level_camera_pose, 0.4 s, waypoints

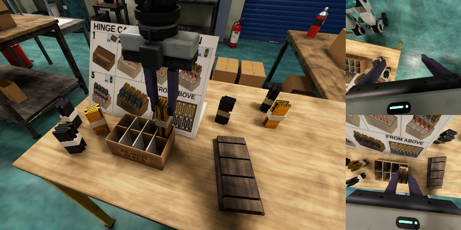R -22 254 280, 0 100 0, 94 0 -33, 32. L -477 159 200, 0 100 0, -100 0 -5, 128. Base. Head -3 45. Camera 415, 0 71 71, 100 0 0
R494564320500600500594500467032 L381540300500600500400500495128 B500500500 E500500

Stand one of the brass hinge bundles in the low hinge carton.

R494564320500600500594500467000 E501500
